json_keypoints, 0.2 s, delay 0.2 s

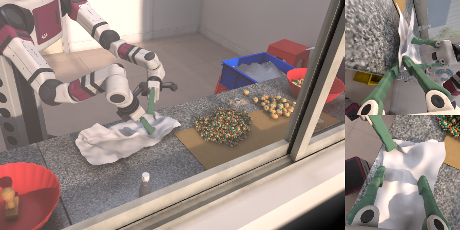R 585 -252 783, 23 50 -83, 81 -57 -12, 79. L 588 -162 768, 18 -92 -36, 7 -36 93, 1. Camera 845 -1126 1433, -15 82 -56, 97 23 8
{"right": {"points": [557.1, -312.2, 883.0, 544.9, -223.9, 788.7, 625.1, -280.1, 777.3]}, "left": {"points": [566.9, -52.0, 811.6, 588.6, -165.7, 778.2, 587.1, -158.1, 758.2]}}

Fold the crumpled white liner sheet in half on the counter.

{"right": {"points": [543.5, -318.6, 871.4, 537.1, -236.6, 771.0, 619.7, -290.5, 770.2]}, "left": {"points": [567.4, -51.3, 811.3, 589.1, -164.8, 777.4, 587.7, -157.4, 758.1]}}
